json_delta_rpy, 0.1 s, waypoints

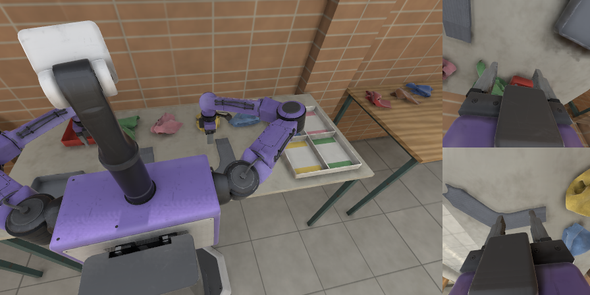R 468 -238 939, -1 0 -100, 100 -7 -1, 52. L 552 282 945, 7 2 -100, -14 99 1, 77. Base. Camera -209 -112 1667, 63 -18 -76, -23 -97 3

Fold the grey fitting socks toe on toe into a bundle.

{"right": {"position": {"x": 15.8, "y": -19.2, "z": -17.6}, "rotation": {"roll": -0.4, "pitch": -0.4, "yaw": -1.4}, "grip": 0.52}, "left": {"position": {"x": -37.8, "y": -48.1, "z": -1.3}, "rotation": {"roll": 0.0, "pitch": -0.3, "yaw": -1.0}, "grip": 0.78}, "base": {"forward": -0.4, "left": 0.0, "turn_left": 0.0}}
